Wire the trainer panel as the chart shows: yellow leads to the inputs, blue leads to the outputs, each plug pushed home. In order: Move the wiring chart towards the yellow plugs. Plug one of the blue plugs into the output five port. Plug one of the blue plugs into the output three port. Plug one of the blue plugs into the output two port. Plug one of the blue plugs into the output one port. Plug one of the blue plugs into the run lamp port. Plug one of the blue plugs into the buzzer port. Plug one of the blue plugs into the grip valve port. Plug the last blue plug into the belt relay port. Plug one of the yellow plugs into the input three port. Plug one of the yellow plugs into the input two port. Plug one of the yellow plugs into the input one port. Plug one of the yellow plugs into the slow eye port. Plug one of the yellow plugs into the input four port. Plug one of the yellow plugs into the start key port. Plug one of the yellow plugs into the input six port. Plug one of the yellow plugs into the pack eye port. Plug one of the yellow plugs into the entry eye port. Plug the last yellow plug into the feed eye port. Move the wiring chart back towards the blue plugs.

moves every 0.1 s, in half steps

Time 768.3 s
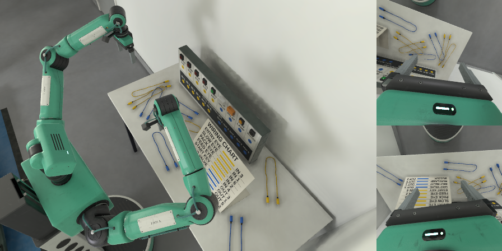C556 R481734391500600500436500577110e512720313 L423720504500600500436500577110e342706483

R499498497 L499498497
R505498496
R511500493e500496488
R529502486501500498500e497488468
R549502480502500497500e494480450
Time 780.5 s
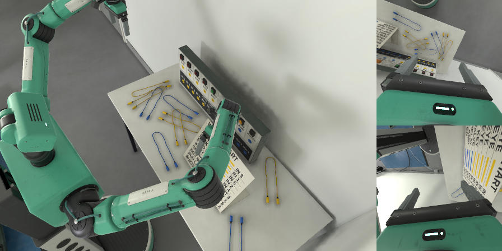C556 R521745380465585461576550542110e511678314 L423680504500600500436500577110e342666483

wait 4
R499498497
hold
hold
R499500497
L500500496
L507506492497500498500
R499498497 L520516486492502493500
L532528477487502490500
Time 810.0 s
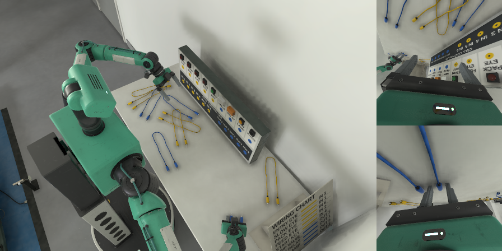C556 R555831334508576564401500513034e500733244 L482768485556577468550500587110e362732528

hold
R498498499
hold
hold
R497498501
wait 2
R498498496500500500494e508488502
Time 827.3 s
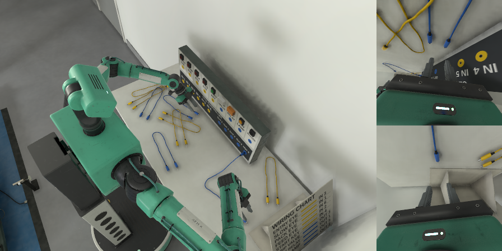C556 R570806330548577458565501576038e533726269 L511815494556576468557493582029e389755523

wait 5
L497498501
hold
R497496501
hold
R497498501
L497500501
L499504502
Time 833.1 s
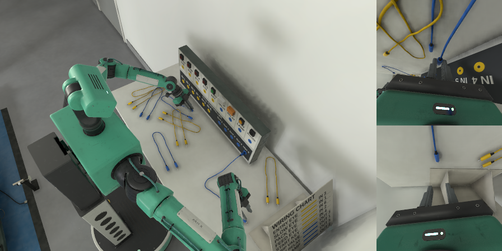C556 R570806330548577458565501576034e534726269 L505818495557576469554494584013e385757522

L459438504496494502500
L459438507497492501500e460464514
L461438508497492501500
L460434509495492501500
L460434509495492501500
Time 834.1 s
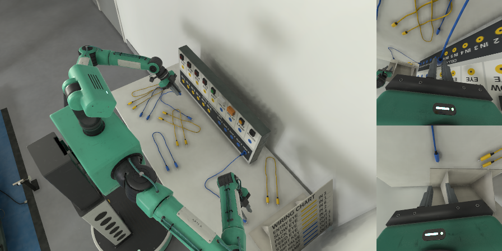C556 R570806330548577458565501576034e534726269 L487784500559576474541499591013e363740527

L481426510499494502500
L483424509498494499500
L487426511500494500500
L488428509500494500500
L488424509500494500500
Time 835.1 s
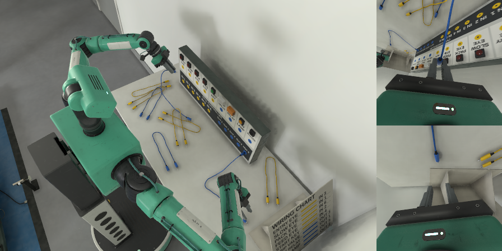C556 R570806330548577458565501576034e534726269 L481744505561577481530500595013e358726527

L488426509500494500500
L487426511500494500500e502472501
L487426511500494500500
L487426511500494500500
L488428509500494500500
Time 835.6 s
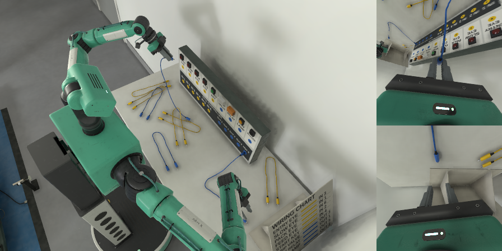C556 R570806330549577458565501576034e534725269 L478725508562577484525500597013e358719528

L490426510500494500500
L490424510500494500500
L488426509500494500500
L489430507501494498500e510470499
L489436507501494498500
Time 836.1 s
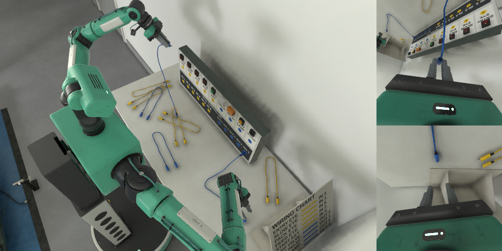C556 R570806330548577458565501576034e534726269 L476707511563576488520500598013e361712528

L490446506500496500500
L493458505
L495472504500498500500
L495482501
hold
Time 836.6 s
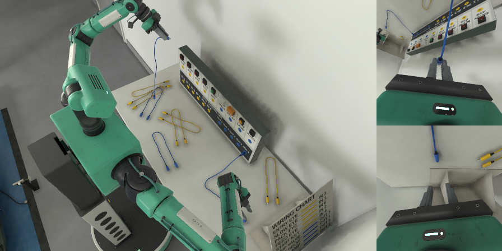C556 R570806330548577458565501576034e534726269 L474698512563576489517500598013e363708528

hold
L498498499
hold
hold
hold
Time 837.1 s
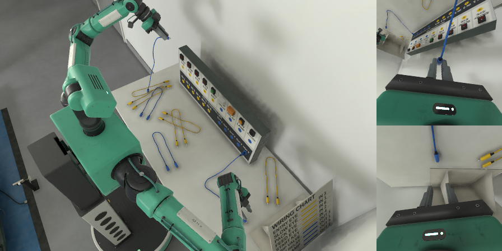C556 R570806330548577458565501576034e534726269 L475698512563576489517500598013e363708528

hold
hold
hold
hold
hold
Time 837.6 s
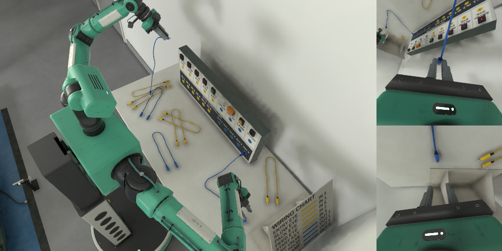C556 R570806330548577458565501576034e534726269 L475698512563576489517500598013e363708528

hold
hold
hold
hold
hold
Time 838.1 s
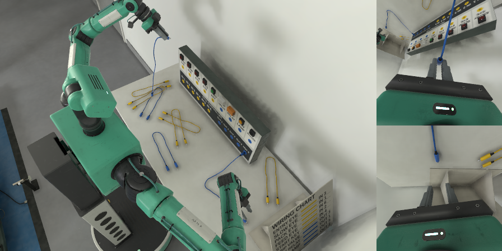C556 R570806330548577458565501576034e534726269 L475698512563576489517500598013e363708528

hold
hold
hold
hold
hold
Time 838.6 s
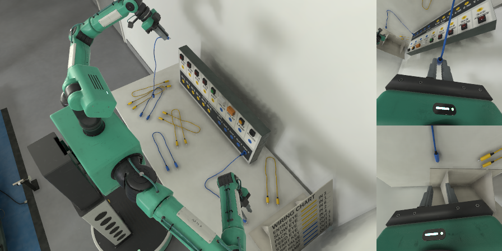C556 R570806330548577458565501576034e534726269 L475698512563576489517500598013e363708528

hold
hold
hold
hold
hold
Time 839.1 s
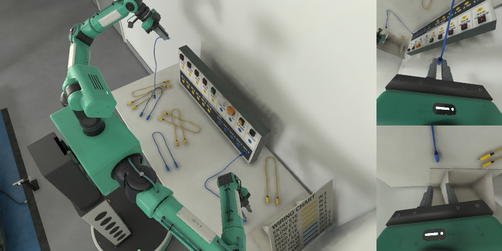C556 R570806330548577458565501576034e534726269 L475698512563576489517500598013e363708528

hold
hold
hold
hold
hold
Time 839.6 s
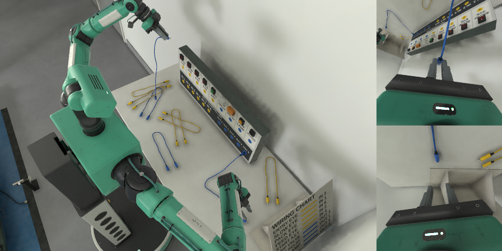C556 R570806330548577458565501576034e534726269 L475698512563576489517500598013e363708528

hold
hold
hold
hold
hold
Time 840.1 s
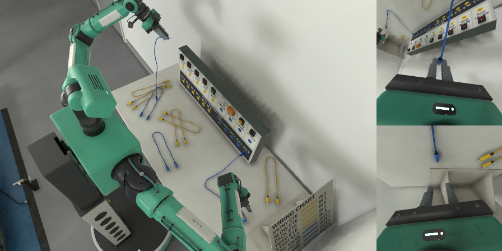C556 R570806330548577458565501576034e534726269 L475698512563576489517500598013e363708528

hold
hold
hold
hold
hold
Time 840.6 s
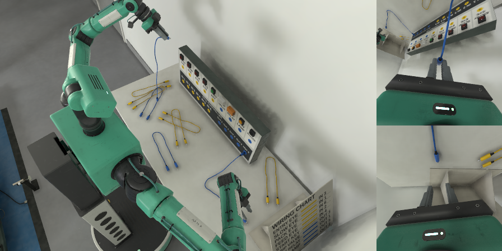C556 R570806330548577458565501576034e534726269 L475698512563576489517500598013e363708528

hold
hold
hold
hold
hold
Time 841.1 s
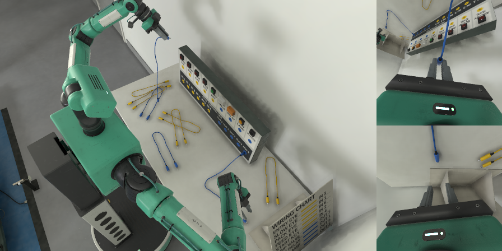C556 R570806330548577458565501576034e534726269 L475698512563576489517500598013e363708528

hold
hold
hold
hold
hold
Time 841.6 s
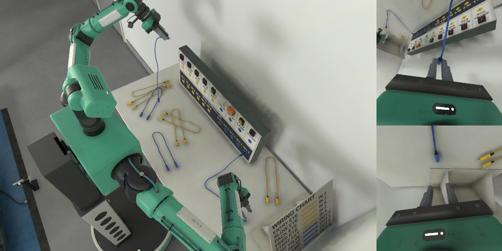C556 R570806330548577458565501576034e534726269 L475698512563576489517500598013e363708528

hold
hold
hold
hold
hold
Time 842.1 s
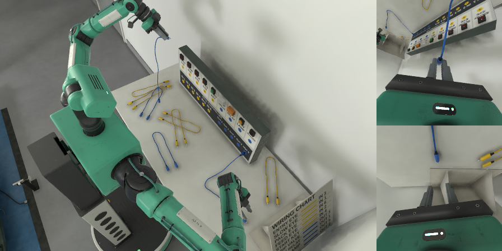C556 R570806330548577458565501576034e534726269 L475698512563576489517500598013e363708528

hold
hold
hold
hold
hold
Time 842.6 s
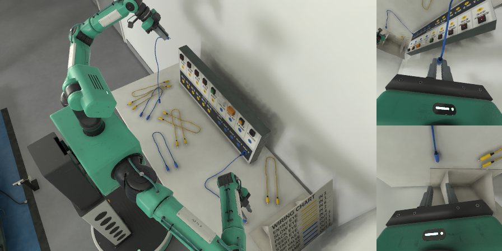C556 R570806330548577458565501576034e534726269 L475698512563576489517500598013e363708528

hold
hold
hold
hold
hold
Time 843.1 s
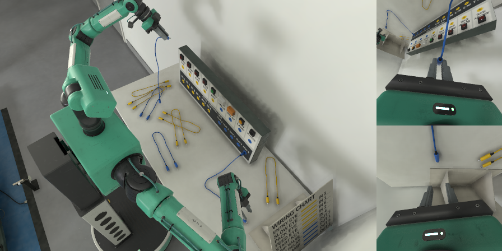C556 R570806330548577458565501576034e534726269 L475698512563576489517500598013e363708528

hold
hold
hold
L498496496
L498492492
L500484484
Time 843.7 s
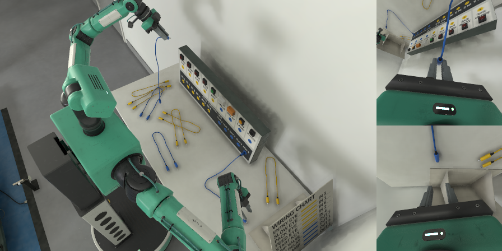C556 R570806330548577458565501576034e534726269 L475697511563576489517500598013e363708528

L502478476500502500500
L505474468
L508470458500502500500
L512468447500504500500
L515468437500506500500
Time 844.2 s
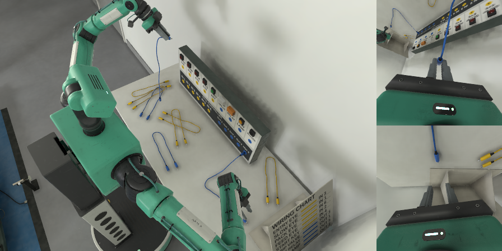C556 R570806330548577458565501576034e534726269 L477690501563577487520500598013e369704528

L519472428e541470496
L524476422500504500500
L526482418500506500500
L529490418498506499500
L531496414498506499500
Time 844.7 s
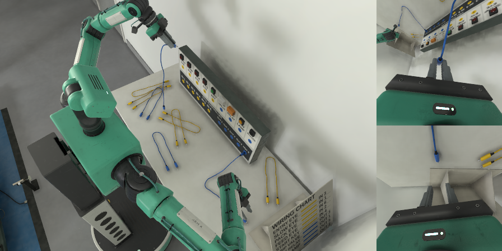C556 R570806330548577458565501576034e534726269 L485686480562577484524500597013e382696526

L531500414e555474488
L531500414501506498500
L531500414501506498500
L534500413500506500500
L534502413
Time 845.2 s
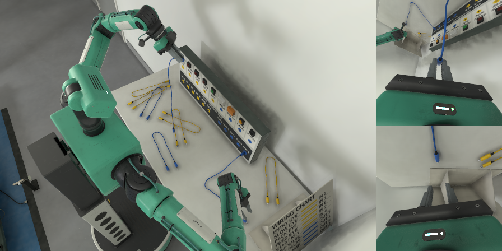C556 R570806330548577458565501576034e534726269 L495687457561577482529500596013e398690522

L533500415498504499500e562472473
L530498416499506497500
L530498416500506500500
L530500416500506500500
L534500413
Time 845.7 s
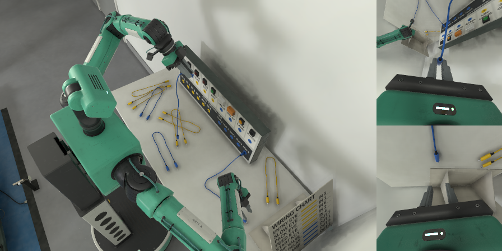C556 R570806330548577458565501576034e534726269 L504687434560577479533500594013e416682513

L534500413498506499500e563474455
L531500414
L529500413501506498500
L531500414501506498500
L531500414
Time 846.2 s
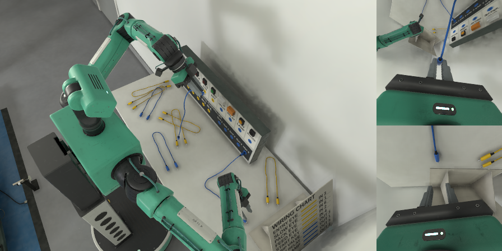C556 R570806330548577458565501576034e534725269 L514688411559577476538500593013e432676500

L530502416498504499500
L528506419498506499500e549488443
L527514425
L522522434501504498500
L518534445
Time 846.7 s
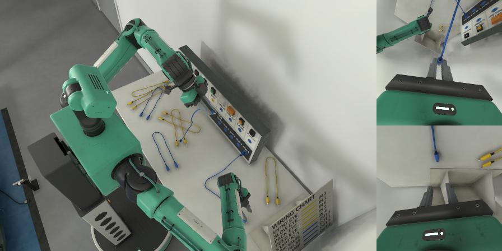C556 R570806330548577458565501576034e534726269 L522692391559577474541500591013e445673485

L512542459
L507550476498498499500
L501556494498494499500
L496562514500492500500e502518513
L494566531500488500500
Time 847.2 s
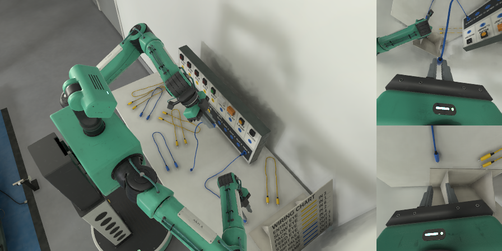C556 R570806330548577458565501576034e534726269 L524707389560576476537500593013e449677483

L492564546500486500500
L490562557500484500500
L492558567500480500500
L491556571500478500500
L493558572502478501500e477522535
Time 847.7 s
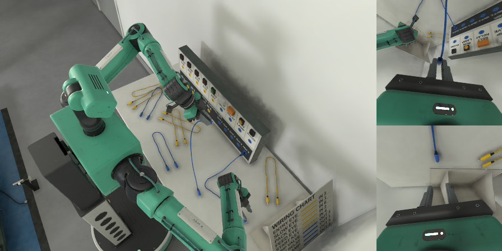C556 R570806330548577458565501576034e534726269 L523724405563576486521500598013e445684493

L496558571502478501500
L502558568500478500500
L506562566500478500500
L510566563500478500500e493530519
L516566560500476500500
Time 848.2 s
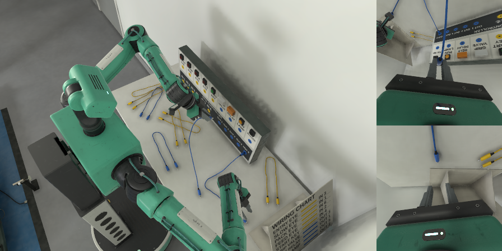C556 R570806330548577458565501576034e534726269 L525741423565576500500500600013e440691501

L521566556500476500500
L526570552500476500500
L527570546500476500500
L525572537500476500500e521538491
L521576531500478500500
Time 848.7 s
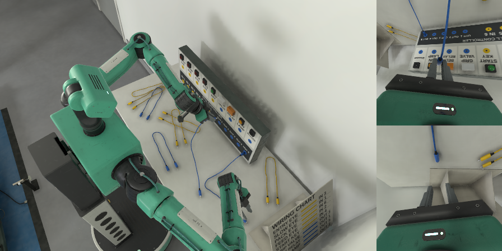C556 R570806330548577458565501576034e534726269 L533760435563577514478500598013e443701502

L519578523501478498500
L517580514501478498500e535548476
L517582507500478500500
L513584501500478500500
L512588495500480500500e533560466
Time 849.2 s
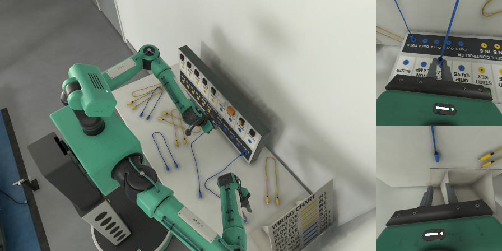C556 R570806330548577458565501576034e534725269 L538783437559577526459500591013e451715496

L517584491500482500500
L519584490500484500500
L523582492500486500500e528556459
L527580497501490498500
L530570501501492498500
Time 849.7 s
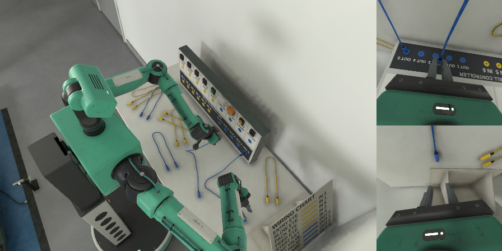C556 R570806330548577458565501576034e534725269 L545805436555577534448500585013e459730486

L529562503
L529550505498498499500e511532474
L527540506
L522526506
L517520507
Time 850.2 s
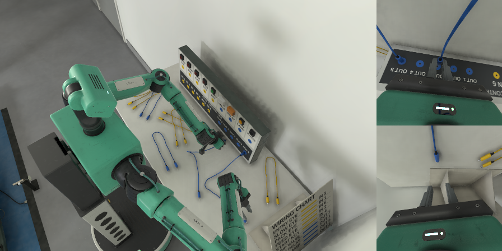C556 R570806330548577458565501576034e534725269 L552816437554577534446500584013e461739480

L512510507
L507504504
hold
hold
hold
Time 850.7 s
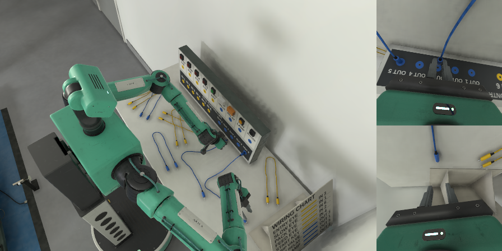C556 R570806330548577458565501576034e534725269 L554818438554577534446500584013e462740479

hold
hold
L501496503
L503496506
L505496507
L507494508
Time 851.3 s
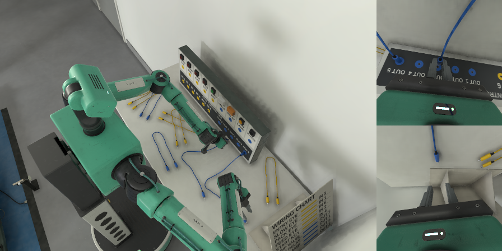C556 R570806330548577458565501576034e534725269 L555818439554577534447500584013e462740479

L508494507
L508496507
L506498506
L508498507
L506496506
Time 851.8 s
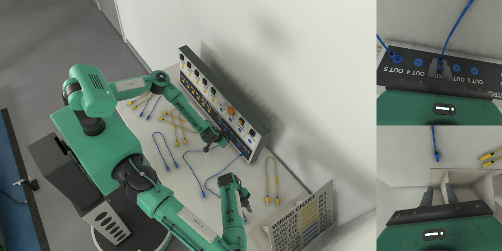C556 R570806330548577458565501576034e534725269 L558817440554577534446500584013e462740478

L502496504
L502498504
L502498504
L501498503
L501496503
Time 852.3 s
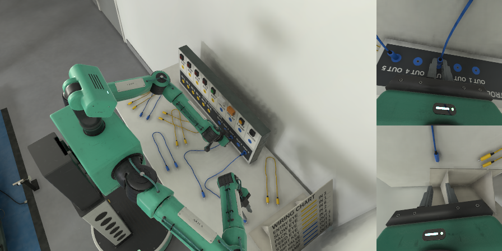C556 R570806330548577458565501576034e534725269 L559817442554577534446500584013e462740478

L501496503
L502498501
L502498501e508496491
L502496501
L503498502500500500500
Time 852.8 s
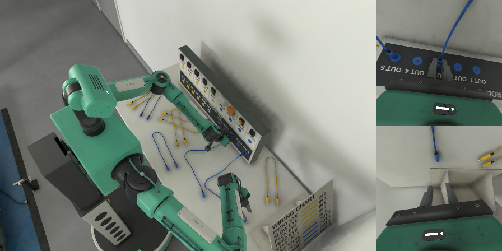C556 R570806330548577458565501576034e534726269 L560817442554577534446500584013e463740477

L505498503
L505498503501500498500
L505498503
L505498503
L507498504
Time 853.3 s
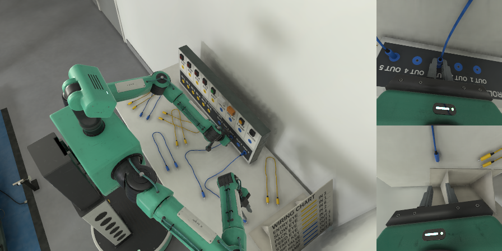C556 R570806330548577458565501576034e534726269 L561817443554577535446500584013e463740476

L507498504
L509498505
L510498506
L510498506
L509498505
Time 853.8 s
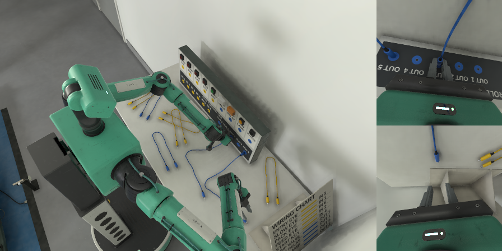C556 R570806330548577458565501576034e534726269 L562817443553577535446500584013e463740476

L509498505
hold
L510498506
L512498507
L499498502500500500500
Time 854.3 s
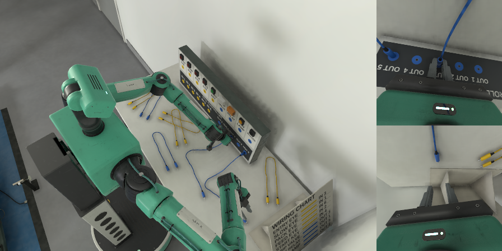C556 R570806330549577458565501576034e534726269 L562817443553577535446499584013e463740476

L500498500501500498500
hold
hold
hold
hold
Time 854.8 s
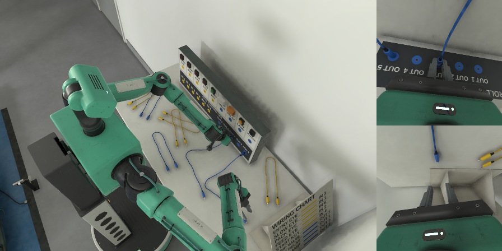C556 R570806330548577458565501576034e534726269 L562817443553577535445499584013e463740476

L498498499499502497500
hold
L497498498
hold
hold
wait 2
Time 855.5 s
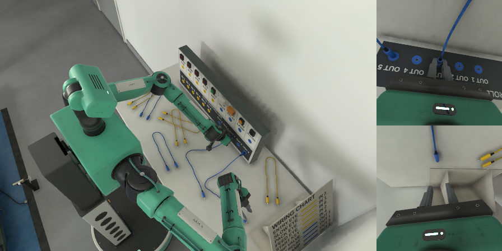C556 R570806330548577458565501576034e534726269 L562817443554576535446500584013e463740477

L497498498500500500514
hold
hold
hold
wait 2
L497496501
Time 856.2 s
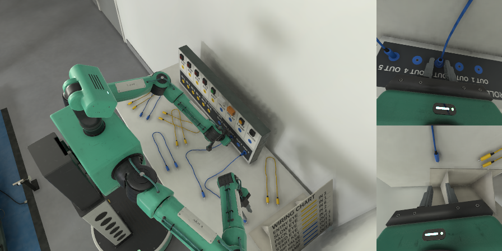C556 R570806330548577458565501576034e534726269 L562817443554577535446500584027e463740476

hold
L496496502
hold
L497496501
hold
hold
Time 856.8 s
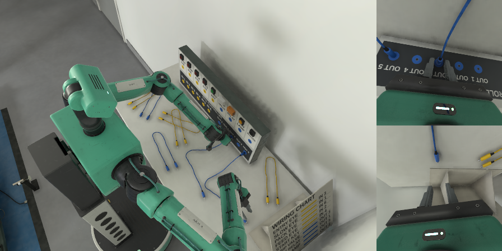C556 R570806330548577458565501576034e534726269 L562817443554577535446500584027e463740477

L494490499
L489482496
L477466491
L466452483
L457436475e496460519
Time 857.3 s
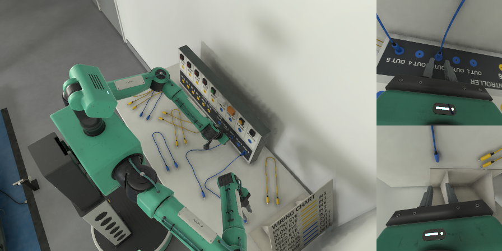C556 R570806330548577458565501576034e534726269 L557809440554576535446500584027e462736480

L449432468
L445436468500502500500
L445448468500506500500e492466518
L449464473500512500500
L454480476500520500500
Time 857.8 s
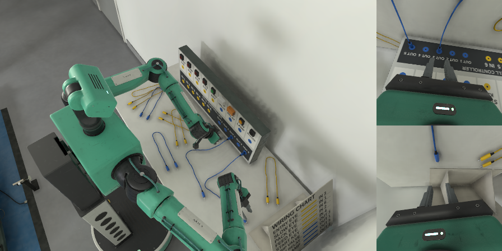C556 R570806330548577458565501576034e534725269 L543796432557576531452500588027e459726486

L456496479500526500500
L458504480500532500500e478490531
L458508480500532500500
L458508480499532502504
L458508480499534502500
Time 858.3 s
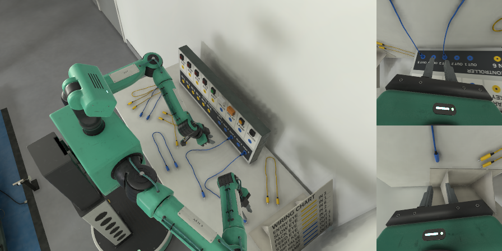C556 R570806330548577458565501576034e534725269 L534797427563576516475500597027e454725494

L460506481500534500500
L457508482500532500497e479490525
L457508482500532500500
L458508480500534500500
L458506480500534500500
